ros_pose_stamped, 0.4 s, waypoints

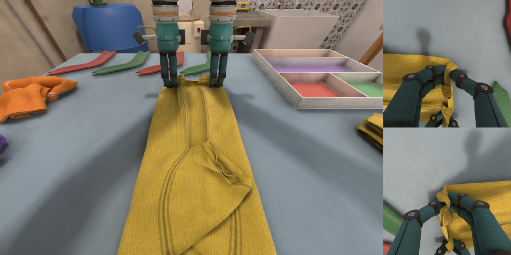R 578 -70 18, -4 0 -100, -100 1 4, 2, tips 0 -10 144, 12 8 145, -12 8 145. L 579 57 18, -5 0 -100, 100 -1 -5, 6, tips 0 12 144, 12 -11 145, -12 -11 145. Base. Head 0 46. Camera 188 0 220, 70 0 -72, 0 -100 0
right_pose: {position: {x: 0.5780, y: -0.0697, z: 0.0178}, orientation: {x: 0.703, y: -0.711, z: -0.014, w: 0.016}}
right_gripper: {position: 0.0016}
right_thumb: {thumb_x: 0.0000, thumb_y: -0.0104, thumb_z: 0.1442}
right_index: {index_x: 0.0115, index_y: 0.0082, index_z: 0.1449}
right_middle: {middle_x: -0.0115, middle_y: 0.0084, middle_z: 0.1446}
left_pose: {position: {x: 0.5785, y: 0.0574, z: 0.0176}, orientation: {x: -0.709, y: -0.705, z: 0.017, w: 0.019}}
left_gripper: {position: 0.0059}
left_thumb: {thumb_x: 0.0000, thumb_y: 0.0123, thumb_z: 0.1437}
left_index: {index_x: 0.0115, index_y: -0.0108, index_z: 0.1447}
left_middle: {middle_x: -0.0115, middle_y: -0.0108, middle_z: 0.1447}
base: {forward: 0.0000, left: 0.0000, turn_left: 0.000}
head: {pan: -0.002, tilt: 0.800}

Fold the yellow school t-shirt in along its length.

right_pose: {position: {x: 0.5724, y: -0.0705, z: 0.0443}, orientation: {x: 0.703, y: -0.710, z: -0.015, w: 0.017}}
right_gripper: {position: 0.0000}
right_thumb: {thumb_x: 0.0000, thumb_y: -0.0035, thumb_z: 0.1411}
right_index: {index_x: 0.0115, index_y: 0.0049, index_z: 0.1441}
right_middle: {middle_x: -0.0115, middle_y: 0.0045, middle_z: 0.1437}
left_pose: {position: {x: 0.5735, y: 0.0572, z: 0.0470}, orientation: {x: -0.709, y: -0.705, z: 0.014, w: 0.016}}
left_gripper: {position: 0.0000}
left_thumb: {thumb_x: 0.0000, thumb_y: 0.0064, thumb_z: 0.1416}
left_index: {index_x: 0.0115, index_y: -0.0081, index_z: 0.1444}
left_middle: {middle_x: -0.0115, middle_y: -0.0068, middle_z: 0.1437}
base: {forward: 0.0000, left: 0.0001, turn_left: 0.000}
